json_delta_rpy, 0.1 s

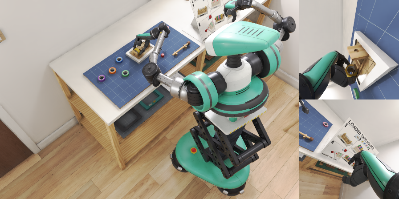R 434 -279 1032, 0 -21 -98, 100 0 1, 28, tips 15 17 125, 15 76 125, 6 44 74, -10 40 66, -21 39 59. L 655 242 851, -24 72 -65, -95 -31 0, 25, tips 15 -18 124, 15 -72 126, 7 -45 65, -10 -42 58, -22 -41 53. Base. Camera -451 776 2105, 49 -27 -83, -51 -86 -2

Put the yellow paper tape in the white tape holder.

{"left": {"rotation": {"roll": 0.1, "pitch": 0.2, "yaw": 0.0}, "grip": 0.11}}
